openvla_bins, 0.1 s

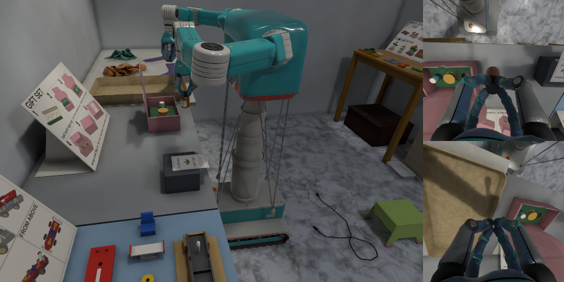R -213 -412 1366, -7 93 36, -29 32 -90, 5, tips 0 -9 123, 9 0 123, 0 9 123, -9 0 124. L -98 -184 1023, -3 84 53, 84 31 -44, 19, tips 0 13 122, 14 0 122, 0 -19 123, -18 0 123. Base. Camera 1365, 3 -84 -54

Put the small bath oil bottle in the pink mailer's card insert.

128 128 128 128 128 128 10 128 128 128 128 128 128 128 128 128 128 128 128 127 128 129 128 128 128 7 128 128 128 128 128 128 128 128 128 128 127 129 128 128 128
